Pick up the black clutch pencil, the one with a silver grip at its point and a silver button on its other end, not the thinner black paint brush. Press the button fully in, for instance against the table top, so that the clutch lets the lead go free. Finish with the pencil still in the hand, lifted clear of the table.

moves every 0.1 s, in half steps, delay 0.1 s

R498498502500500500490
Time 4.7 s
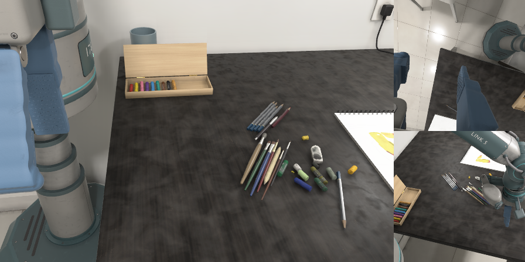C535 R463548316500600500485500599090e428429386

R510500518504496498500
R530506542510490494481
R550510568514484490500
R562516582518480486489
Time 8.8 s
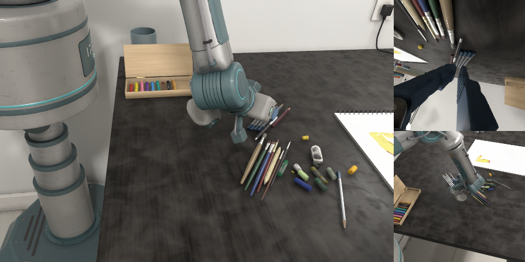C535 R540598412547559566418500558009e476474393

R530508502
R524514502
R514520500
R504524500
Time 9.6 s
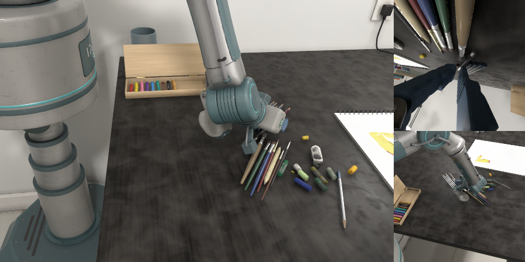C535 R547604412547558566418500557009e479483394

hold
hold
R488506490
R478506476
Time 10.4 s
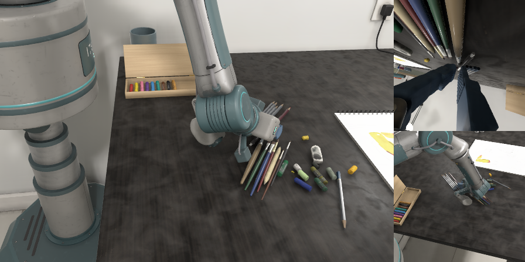C535 R541605404547558567418500558009e475484388

R448508436
R448508436
R450508436
R450508434
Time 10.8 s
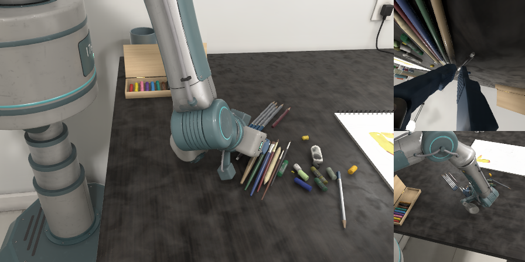C535 R532605391547558566418500558009e469484380

R448508436
R448508436
R450508440
R456508444
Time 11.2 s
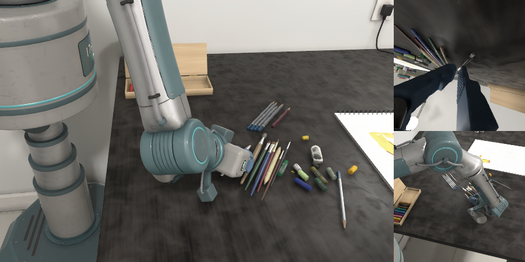C535 R523605378547557567418500558009e461486372

R462508454
R470506464
R480494480492500506500
R488482492488500508500
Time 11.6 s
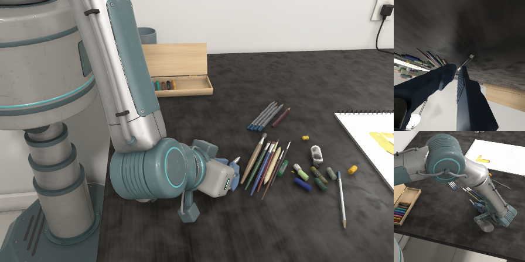C535 R516605368547557567418500558009e455488367

R496476502482498514500
R496478504474498520500
R498482502468498524500
R496484500466498526500
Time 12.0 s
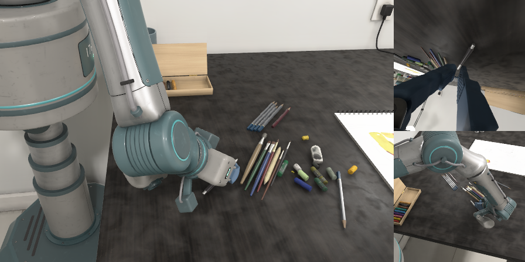C535 R515602367541569560418499557009e456478371

R496486498466496526500
R494488498466496526500
R494490498468498526500
R494490498468498526500
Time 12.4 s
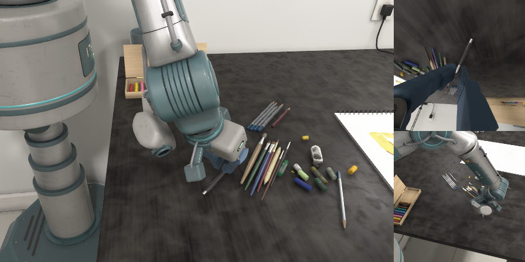C535 R514599367526587542418498557009e460465380

R494490498466498526500
R494490498466498528500
R492492498466498528500
R492494498466496526500
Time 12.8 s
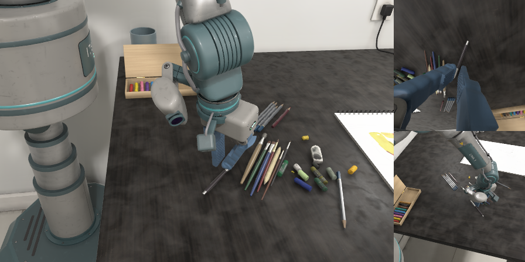C535 R514598366509597521418496557009e465458389

R492494498466496526500
R492494498468498526500
R492496496466498526500
R490498496466498528503
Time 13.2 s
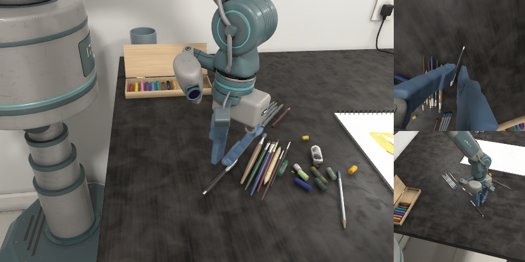C535 R513597366491600499418494556009e471456398

R492498496466498528500
R492498496466498526505
R492498496466498526500
R492498496466498526500
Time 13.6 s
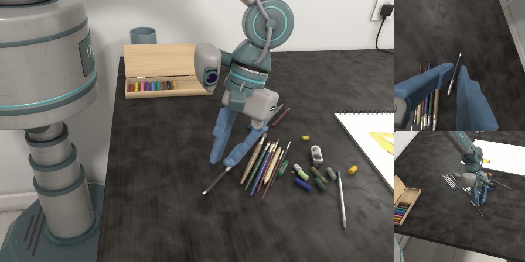C535 R511597365474594476418492557014e478460406

R492500496466498526500
R492502498466498526503
R492502498466498526500
R494502498466498526500
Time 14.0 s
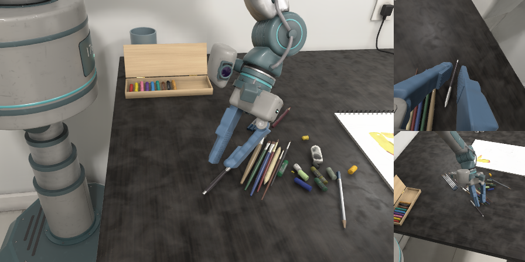C535 R510597364458580456419490559017e485469414

R494502498466498526500
R494504500466496526500
R494506500466496526500
R494506498468498526500
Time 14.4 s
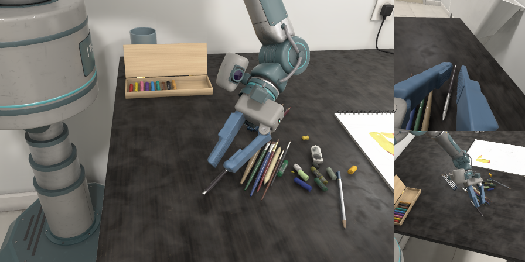C535 R510598363446559439421489560017e491483420

R496504500472498522500
R496504500476498518500
R496502502482498514500
R496502502486498510500
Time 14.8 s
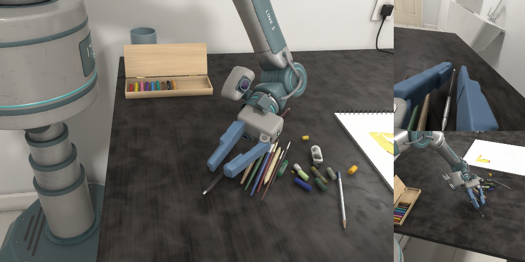C535 R509600363440537429422489561017e494499424

hold
R498498500496500502500
R498496500
hold
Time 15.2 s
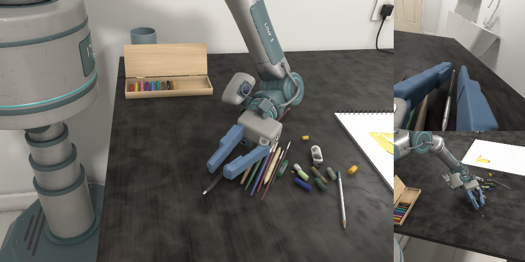C535 R509600363439529427422489561017e494505425

hold
R498512504
R500526504
R498532504500498500500
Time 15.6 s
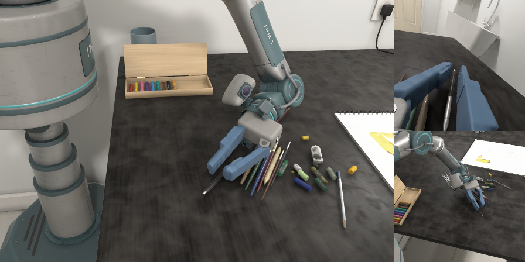C535 R509602363438529427422489562017e494506425

R498524502
R498512502
R498508502502500500500
hold
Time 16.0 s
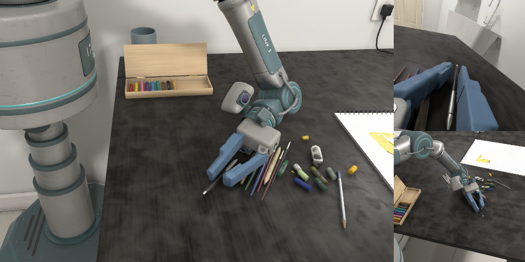C535 R509606363439528426421490561016e494511425

R496506502
hold
hold
R496506502502500500491
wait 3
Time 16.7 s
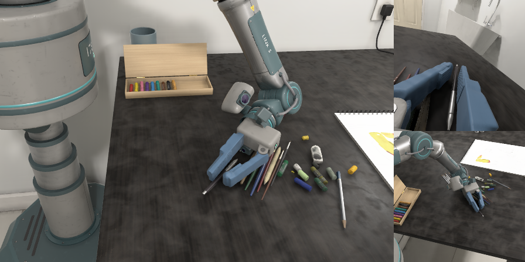C535 R510606363439529426422490561015e494511425

R496504504500500504500
hold
R496496504
R496484504
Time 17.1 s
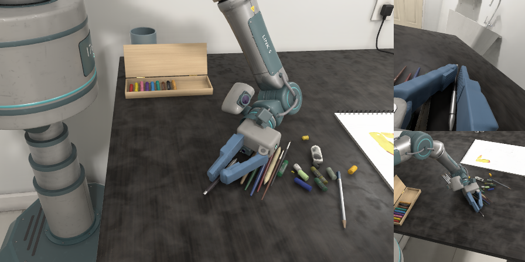C535 R510606363439529426421489561006e494512425

R496466504
R498452502
R498458502
R498476502
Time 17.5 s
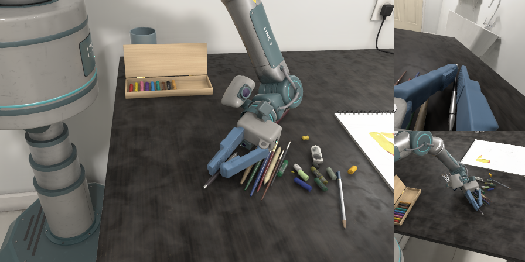C535 R509601363439529426421489561006e494505425

R496492502
hold
hold
R504494510500488500500
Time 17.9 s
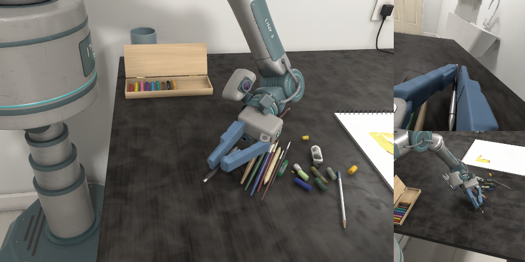C535 R509598363439529426421489561006e495503425

R510490518500476500500
R518486528498466500500
R520488532498464500500
R524490534498462500500
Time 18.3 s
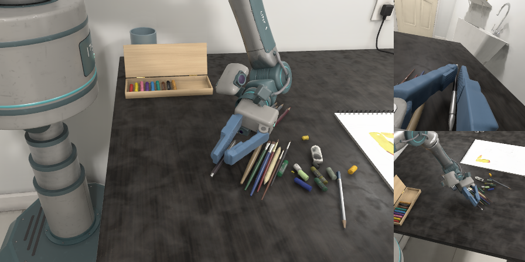C535 R512597367452528417412489546006e495498429

R524492532498462500500
R524494532498462500500
R524494534498462500500
R526496534500462500500
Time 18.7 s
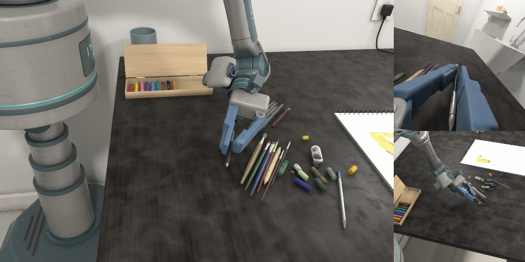C535 R517596373473527407404489525006e496492438

R526498534500462500500
R524498532498462500500
R524502532498462500500
R522504528498462500500
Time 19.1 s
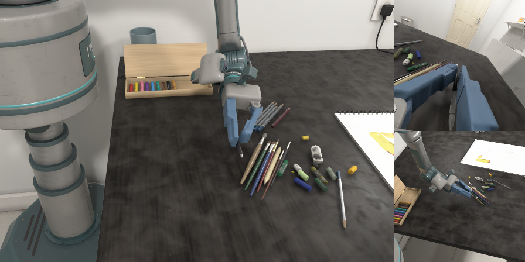C535 R523596380502526403401489495006e496488444

R520506526498462500500
R518508522498462500500
R516510520500462500500
R512512516500464498500
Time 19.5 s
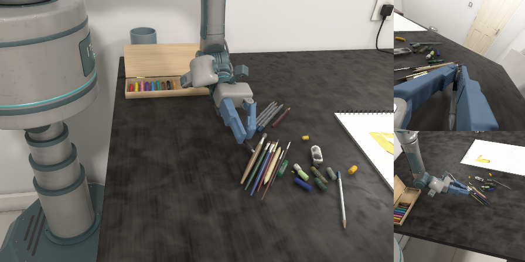C535 R528598385528525407406489469006e496488446

R508510512498468498500
R504510508498474500500
R504508504500480500500
R502512504500486500500
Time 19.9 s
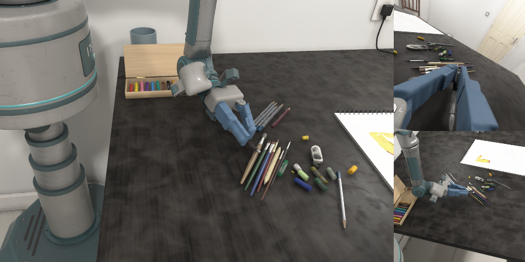C535 R529601387546524415414489450006e496490444

R502514504500492500510
R500510504
hold
hold
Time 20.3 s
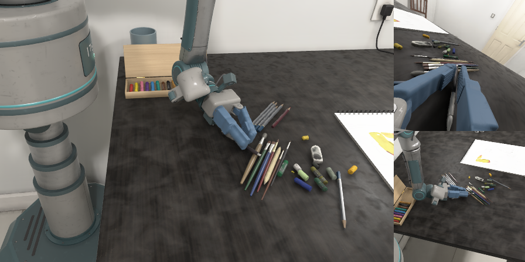C535 R530603388550524417417489446015e497493442

hold
R494502500504500500500
R492506498510500500500
R492510498512502500500
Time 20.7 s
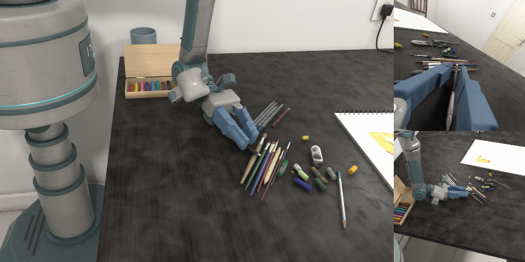C535 R529604388550526418417489446016e497493442

R494512500510502500500
hold
R496502500502500500500
hold
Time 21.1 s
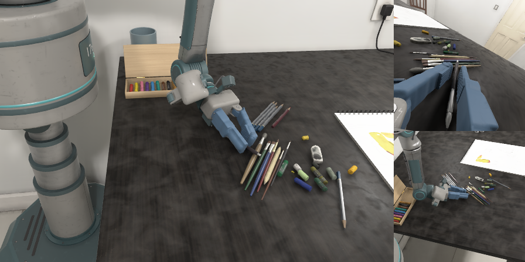C535 R529606387550530419416493446016e496492441

hold
R498500500500500500484
hold
hold
hold
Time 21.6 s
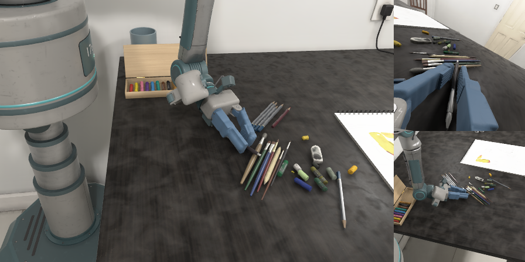C535 R529606387550531419416493446007e496492440

hold
hold
R496490500
R496476500
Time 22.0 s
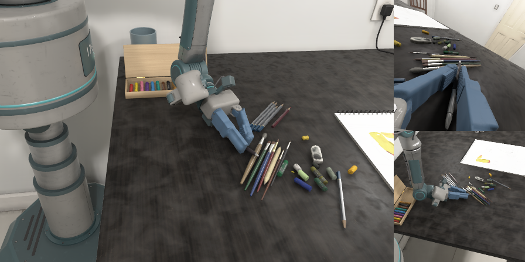C535 R529606387550530419416493446006e496492440

R498462500
R500452500
R498460502
R498476502
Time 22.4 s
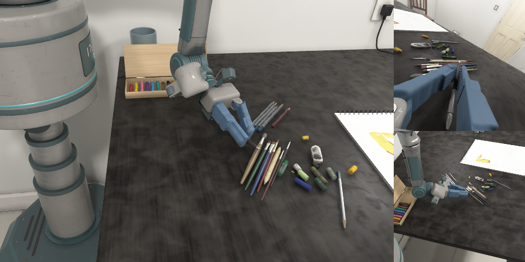C535 R529600387550531419416493446006e496486440

hold
R500496500
hold
R498496500502500500500
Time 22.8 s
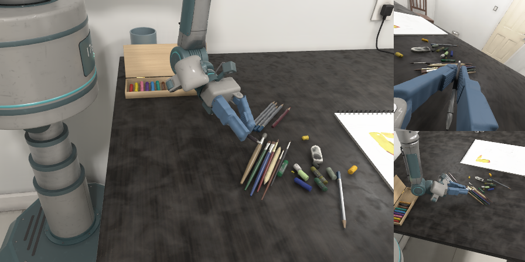C535 R529597387550531419416493446006e495483440

R498492502512502504500
R498486504524506510500
R498484506532508514500
R496484508536508514500
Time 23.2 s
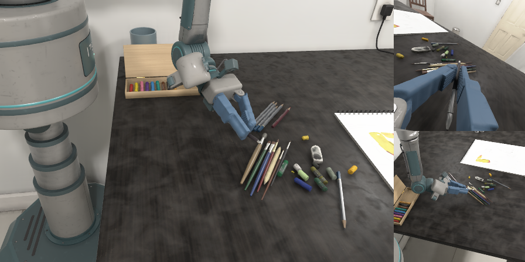C535 R529596387548538421416495447006e494477440

R494484508538508514500
R492484508538508514500
R492486510538508514500
R492486510536508516500
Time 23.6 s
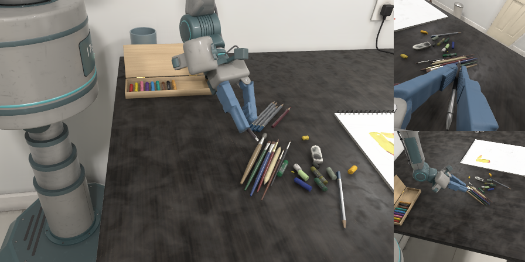C535 R528594389539561431413500450006e488461436

R492488510536508516500
R492490510538508514500
R490492510538508514500
R490492512536508514500
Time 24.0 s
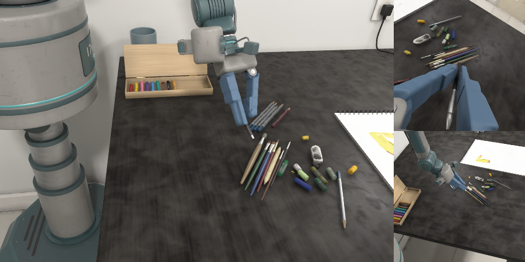C535 R527592390528580447410502456006e481450431

R492492512530506510500
R494494508524506508500
R492496506520504508500
R494498506516504506500
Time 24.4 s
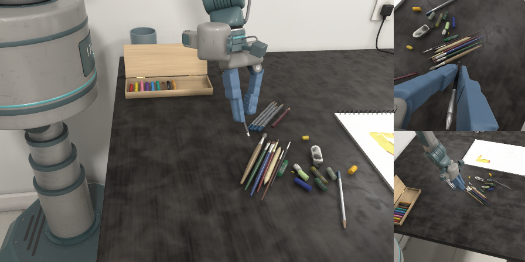C535 R526591392520591463408504460006e476445426

R492498506514502506500
R492498504514502506500
R494498504514502506500
R494500504514504506500
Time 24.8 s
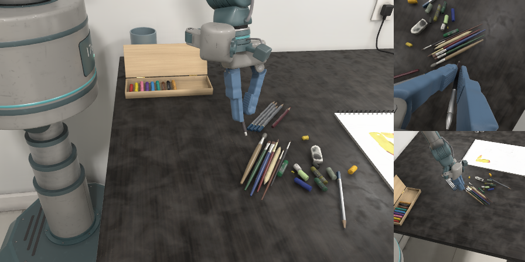C535 R525591393515596475407504463006e475444423

R494500506514504506500
R492500506518504506500
R492500506522504508500
R492500506526504510500
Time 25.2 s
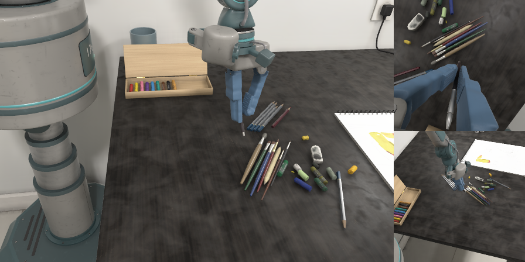C535 R524591393510598484406504466006e474445420

R492502508532506512500
R492506508536508512500
R494508506538508514500
R494508504536508514500
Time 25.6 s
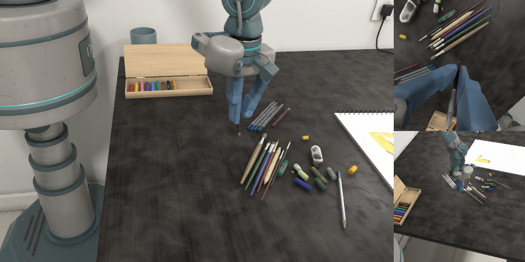C535 R523593394502600505404503471006e474448413

R494508504534508512500
R494508502530506510500
R496508502526504508500
R498508500520504508500
